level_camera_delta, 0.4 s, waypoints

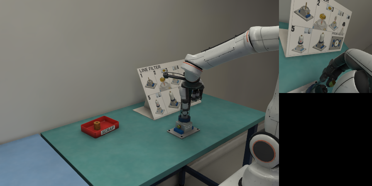R 224 492 1172, -1 100 3, 21 -3 98, 41, tips 21 35 176, 33 98 178, 8 97 177, -15 61 80, -31 59 72. Base. Camera 614, 0 33 94, 100 0 0

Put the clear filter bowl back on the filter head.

R499502500499589498485t503527492i498487497m501487496r500500500l501500500 B500500500
